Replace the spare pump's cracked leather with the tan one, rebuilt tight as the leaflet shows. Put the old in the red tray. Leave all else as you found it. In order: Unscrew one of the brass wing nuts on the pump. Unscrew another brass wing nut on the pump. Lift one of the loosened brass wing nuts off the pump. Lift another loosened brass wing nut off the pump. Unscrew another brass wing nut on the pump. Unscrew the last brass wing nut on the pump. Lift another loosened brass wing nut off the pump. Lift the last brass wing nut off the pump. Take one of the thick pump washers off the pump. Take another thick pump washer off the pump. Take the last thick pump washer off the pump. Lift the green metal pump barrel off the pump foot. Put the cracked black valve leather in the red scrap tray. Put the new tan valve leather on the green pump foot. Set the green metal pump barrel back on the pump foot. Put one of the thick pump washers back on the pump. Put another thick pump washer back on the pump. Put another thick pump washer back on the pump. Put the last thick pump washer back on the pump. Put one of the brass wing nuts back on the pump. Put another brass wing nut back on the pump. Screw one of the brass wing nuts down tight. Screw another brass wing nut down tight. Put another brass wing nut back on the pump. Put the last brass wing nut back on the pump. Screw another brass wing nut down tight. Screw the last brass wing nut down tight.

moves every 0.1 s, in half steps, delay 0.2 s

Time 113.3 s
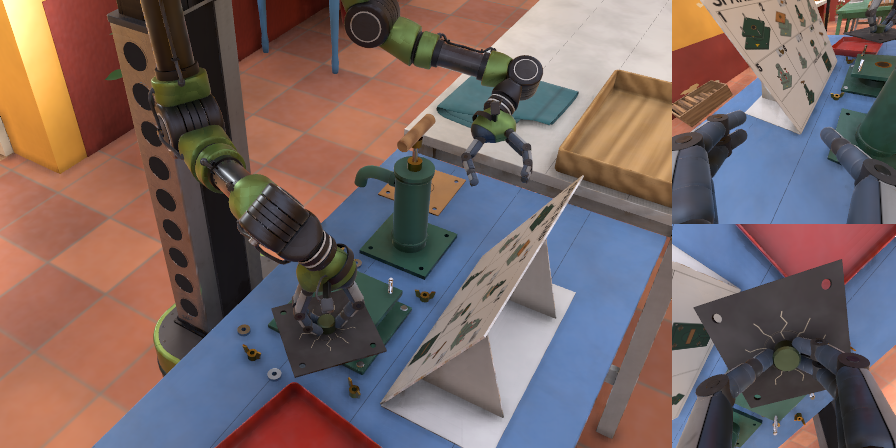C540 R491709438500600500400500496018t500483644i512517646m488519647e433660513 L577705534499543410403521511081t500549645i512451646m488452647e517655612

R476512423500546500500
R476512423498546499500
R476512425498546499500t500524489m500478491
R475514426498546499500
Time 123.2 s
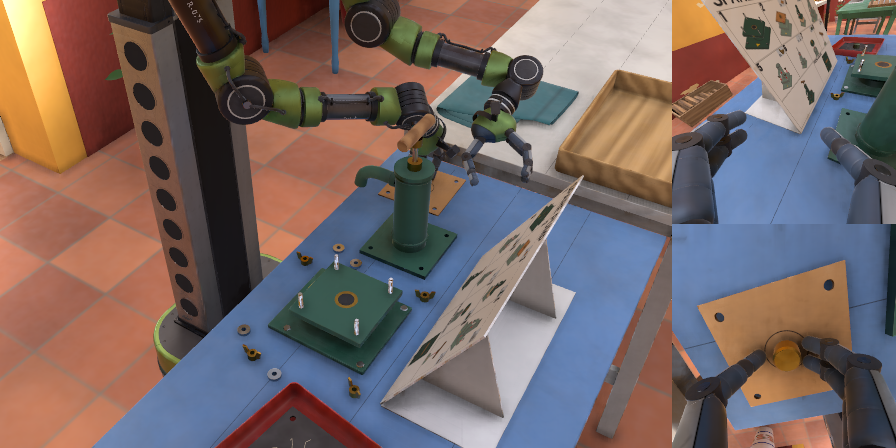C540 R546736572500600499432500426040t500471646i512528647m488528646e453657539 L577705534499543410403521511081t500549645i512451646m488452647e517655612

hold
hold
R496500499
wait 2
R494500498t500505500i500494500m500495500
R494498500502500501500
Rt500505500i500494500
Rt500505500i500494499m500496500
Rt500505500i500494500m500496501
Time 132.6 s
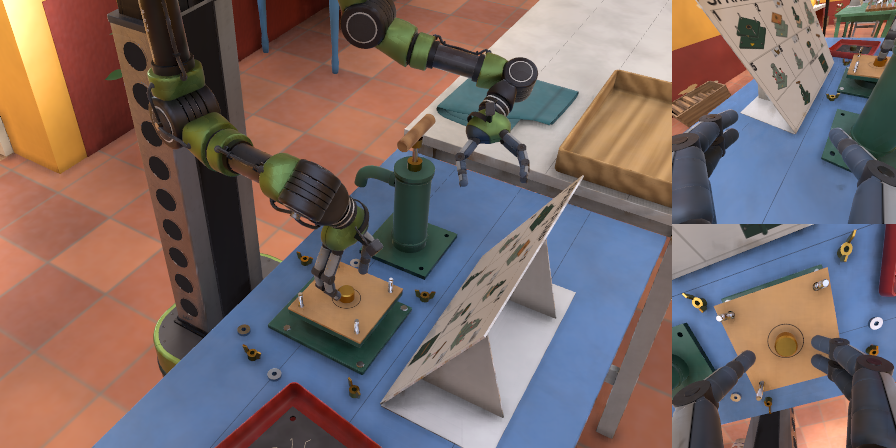C540 R501711473509600495432502426084t500448645i512550647m488550647e427662527 L573706535498541409402519511100t500559645i512443647m488442647e513657613

R504490528497470466500 L462512508495498505500
R504492528497470466500 L460512509495498505500
R504494530495470465500i500501500m500501500 L456514510494498507500
R503494532495468465500 L455514512494498507500
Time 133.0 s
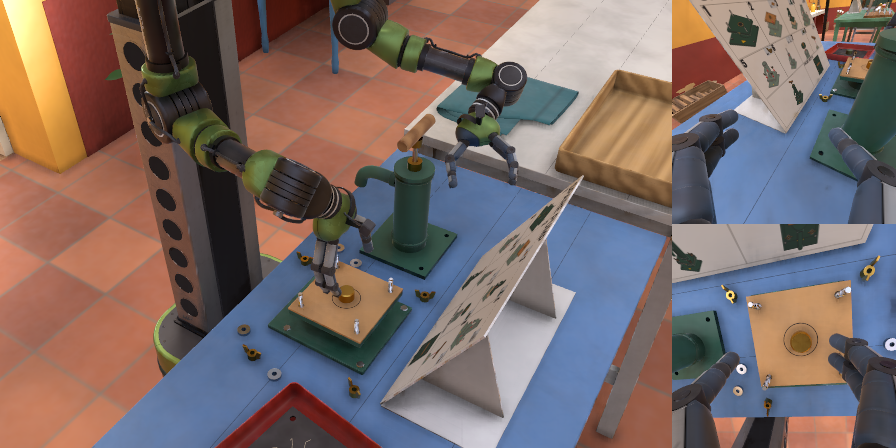C540 R502709477527596496446512416099t500441645i512557647m488557647e423662532 L568708536498539408402517509100t500559645i512443647m488442647e508658615

R503494534495468465500 L453514512494498507500
R505496535497470466500 L455514512494498507500
R507496535498470464500 L455514512494498507500
R509498536498470464500 L455514512494498507500
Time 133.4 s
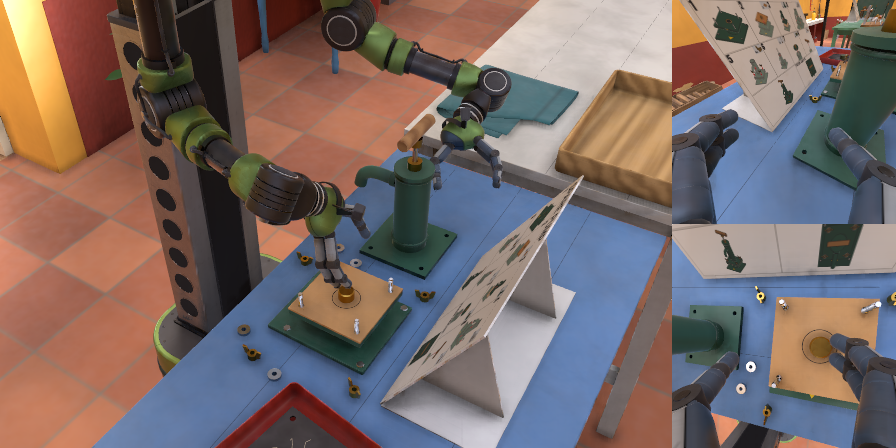C540 R503708483547588501466518408100t500441645i512558647m488558647e420662536 L560711538498536407401513507100t500559645i512443647m488442647e502660617

R512498539496470463500 L455514512496498507500
R513498541495472465500 L453514512496498507500
R515498544494472463500 L454514510494498507500
R516500546494474463500 L453514512494498507500
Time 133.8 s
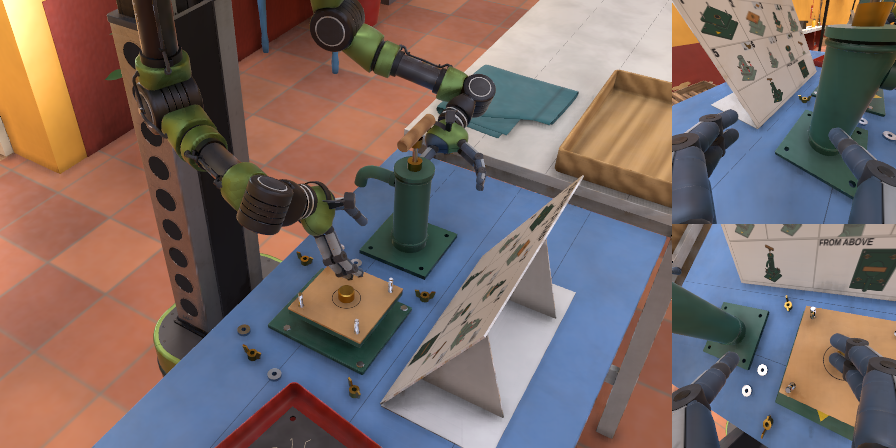C540 R506708489564576509488521403100t500441645i512558647m488558647e419662538 L553713540498533406401509505100t500559645i512443647m488442647e496661620

R517502549494474463500 L457512511494498507500
R519502549494474463500 L457512511496498507500
R519500549494472463500 L462510510496498505500
R520500547492474462500 L464510511496498505500
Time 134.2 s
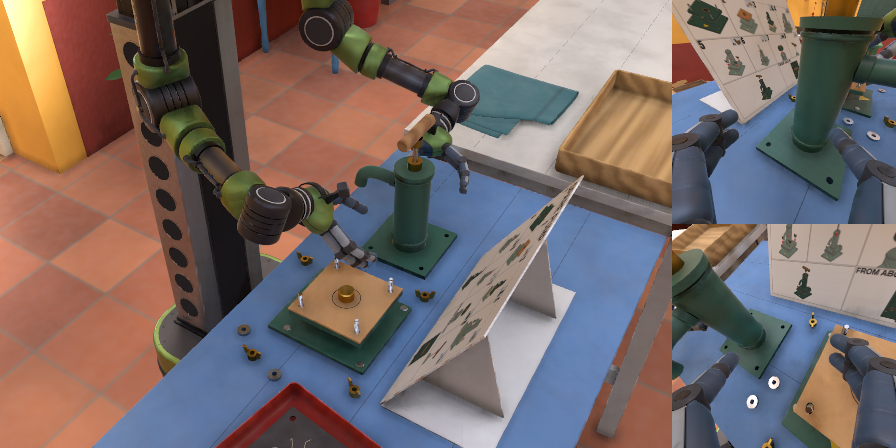C540 R509708497577561518508518402100t500441645i512558647m488558647e418661539 L545716541498530404400505504100t500559645i512443647m488442647e490662622

R520500547494474463500 L469508508495498505500
R518500547494474463500 L471508506
R515500544495474465500 L476506506497500503500
R510498538496476470500 L479506507
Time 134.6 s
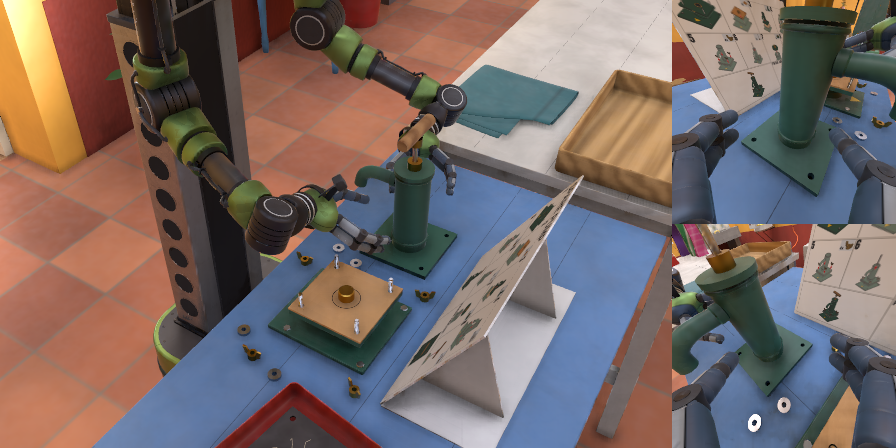C540 R513707506585544529527510404100t500441645i512558647m488558647e419662538 L539718543498527404400502502100t500559645i512443647m488442647e486662623

R506498529497480474500 L482504505498500501500
R504498522499484481500 L484504504498498501500
R502498515499490489500 L489502503
L495500503499500502500
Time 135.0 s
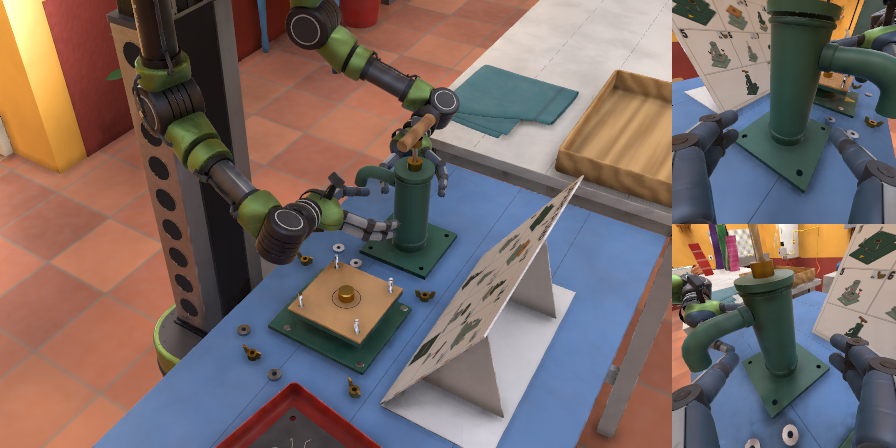C540 R515707512587529540541501409100t500441645i512558647m488558647e420662535 L536719544498526403400501502100t500559645i512443647m488442647e484662624

hold
hold
hold
hold
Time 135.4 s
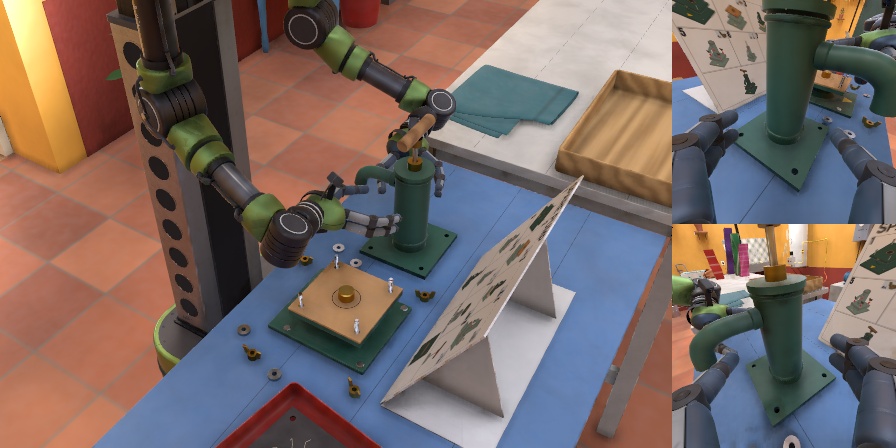C540 R515707514587526542544500410100t500441645i512558647m488558647e421662534 L535719544498525403400499502100t500559645i512443647m488442647e484662624

hold
R514504510500498500500t500506500i500495500m500495500 L492504483500498500500t500494500i500505500m500508500
R529510521 L489510464501496498500m500510500
R548516530t500506500i500495500m500495500 L489516445t500494500i500505500m500504500
R555520532500498500500t500506500i500495500m500495500 L491518435t500494500i500505500m500504500
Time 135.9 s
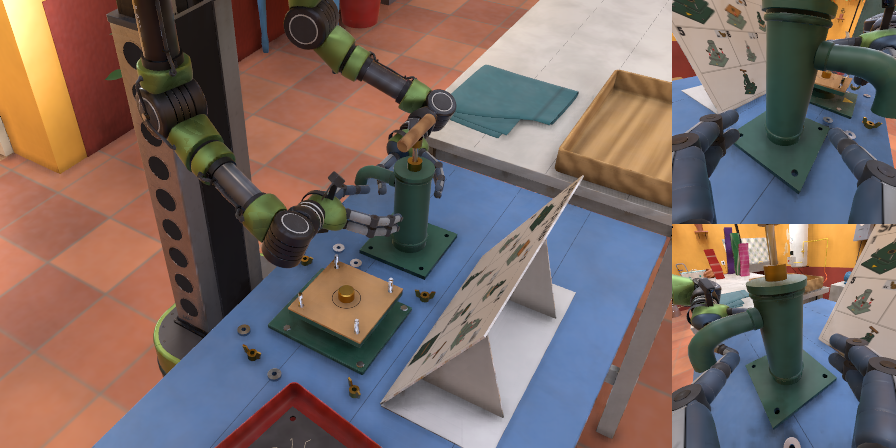C540 R518707515586526543545500411093t500445645i512555647m488555647e422662533 L534720541499526403400500501092t500555645i512446646m488447647e484662624

R554516530i500495500m500495500 L495516436
R549510526t500508500i500495500m500495500 L495512443t500489501i500508501m500509500
R539498524t500501500i500498500m500498500 L499510454t500496500i500503500m500502500
R532488519i500499500 L498510464t500501500i500501500
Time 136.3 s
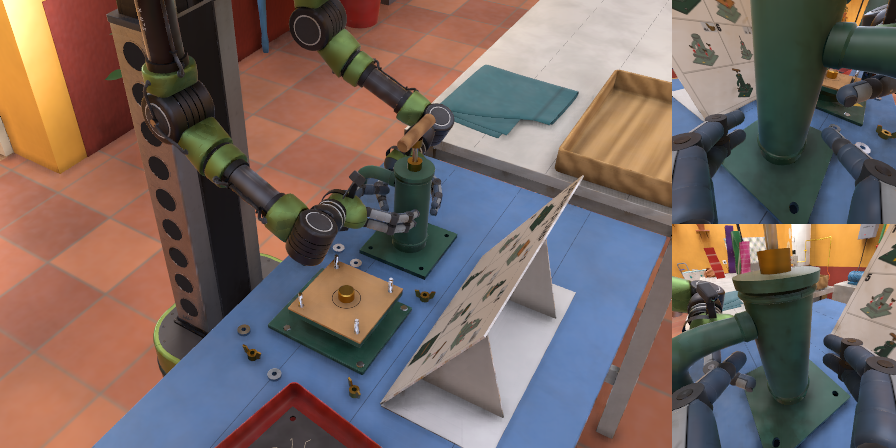C540 R527711520586526544545500411081t500451645i512549647m488549647e425662530 L533723530500526403400500500080t500549645i512451647m488452647e489662621

R519488514 L498506477m500497500
hold
L499500498
hold
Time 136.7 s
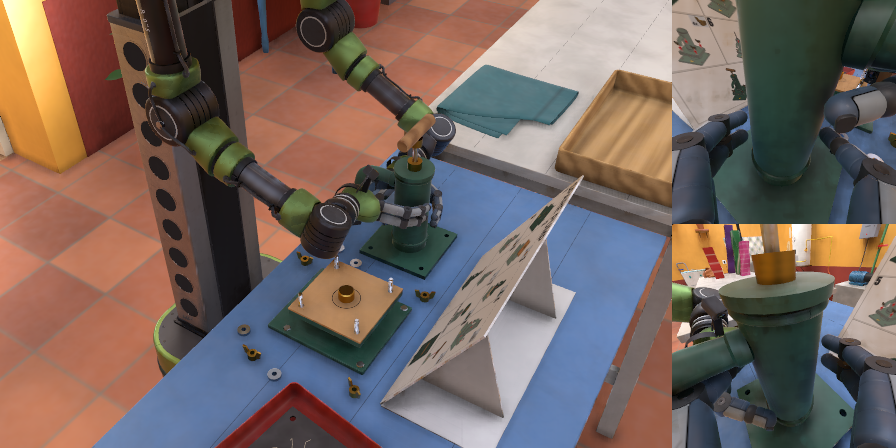C540 R531709523586526544546500411081t500451645i512549647m488549647e427662529 L533724525500526403400500500080t500549645i512452647m488452647e492661619

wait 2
Rt500499501
hold
L499498504
hold
Rt500501500
L499500502
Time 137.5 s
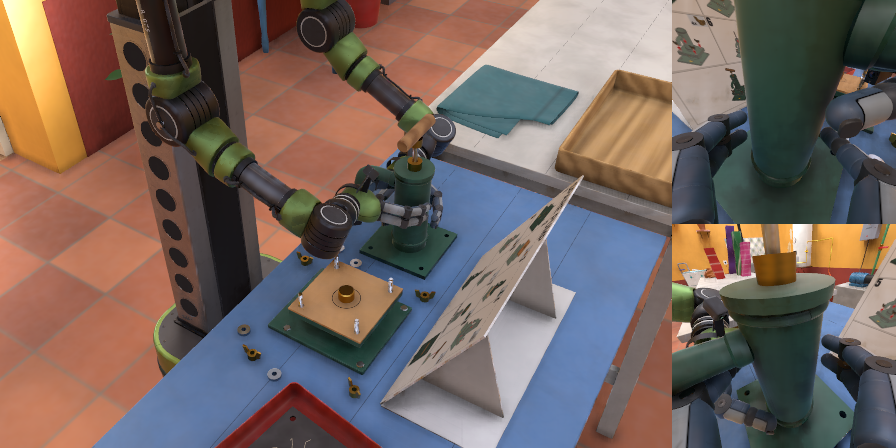C540 R531709523586526544546499411082t500449646i512549647m488549647e427662529 L533724525500526403400500500080t500549645i512452647m488452647e492661619

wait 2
Rt500504500i500495500m500495500 Lt500495500i500505500m500504500
hold
Ri500495500m500495500 Lt500495500i500505500m500504500
Rt500504500i500495500m500495500 Lt500495500i500505500m500504500
